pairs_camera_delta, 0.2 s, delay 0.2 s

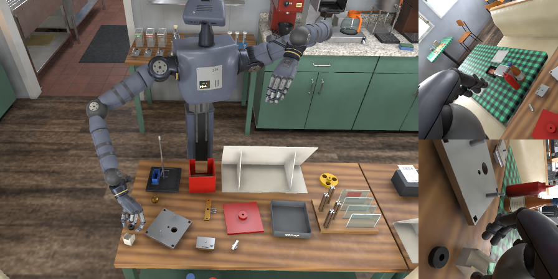R -328 365 1352, -17 98 13, 96 20 -22, 47, tips 15 17 124, 24 79 125, 6 79 125, -10 40 65, -21 39 59. L 241 -167 1186, -10 84 53, 50 -42 76, 96, tips 15 12 123, 21 -106 124, 4 -106 125, -13 -107 122, -28 -104 102. Base. Camera 2000, 1 -76 -65

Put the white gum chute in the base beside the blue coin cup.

R: position x=-7 y=+37 z=+5 rotation rx=-0.6 ry=-0.9 rz=+0.0 grip=+5 thumb thumb_x=+0 thumb_y=-4 thumb_z=+0 index index_x=+1 index_y=+1 index_z=+0 middle middle_x=+0 middle_y=+1 middle_z=+0 ring ring_x=+0 ring_y=+0 ring_z=+1 little little_x=+0 little_y=+0 little_z=+1 | L: position x=+0 y=+0 z=+0
